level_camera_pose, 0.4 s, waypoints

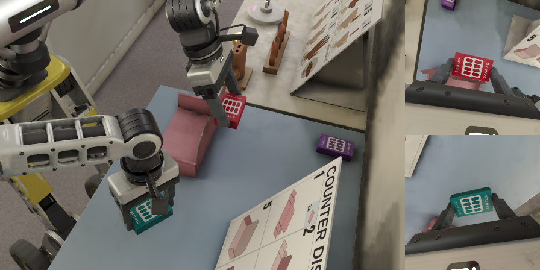R -82 682 441, 0 100 0, -81 0 -58, 77. L 68 577 618, 39 91 -13, -30 0 -95, 77. Base. Camera 753, 2 73 68, 100 -3 0
R480670360500600500419500442077 L517644405539591487470500405077 B500500500

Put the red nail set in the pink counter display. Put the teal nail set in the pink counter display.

R477668365500600500437500423073 L497648412539591488470500405073
